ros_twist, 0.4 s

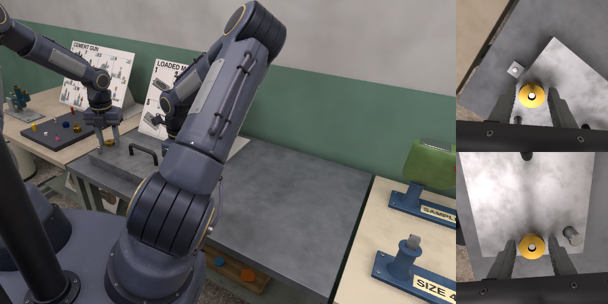R 418 -57 862, 0 0 -100, 97 -24 0, 43. L 511 255 861, 0 0 -100, 27 -96 0, 43. Base. Camera -252 -375 1391, 82 22 -53, 27 -96 1

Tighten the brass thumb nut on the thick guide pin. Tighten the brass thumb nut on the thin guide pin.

right_twist: {linear: {x: -0.001, y: 0.001, z: 0.000}, angular: {x: 0.01, y: -0.01, z: 2.07}}
right_gripper: {position: 0.043}
left_twist: {linear: {x: 0.000, y: -0.001, z: 0.001}, angular: {x: 0.00, y: 0.01, z: 2.10}}
left_gripper: {position: 0.043}
cmd_vel: {linear: {x: 0.000, y: 0.000}, angular: {z: 0.000}}
